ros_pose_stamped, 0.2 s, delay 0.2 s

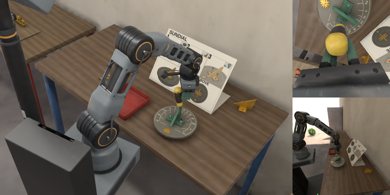R 478 -162 1064, 0 0 -100, 87 50 0, 25. Base. Camera -531 -476 1982, 66 33 -67, 47 -88 3
pose: {position: {x: 0.4776, y: -0.1625, z: 1.0645}, orientation: {x: 0.500, y: 0.866, z: -0.001, w: 0.001}}
gripper: {position: 0.0250}
base: {forward: 0.0000, left: 0.0000, turn_left: 0.000}

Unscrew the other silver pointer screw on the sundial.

pose: {position: {x: 0.4760, y: -0.1633, z: 1.0645}, orientation: {x: 0.846, y: 0.533, z: -0.001, w: 0.000}}
gripper: {position: 0.0007}
base: {forward: 0.0000, left: 0.0000, turn_left: -0.001}
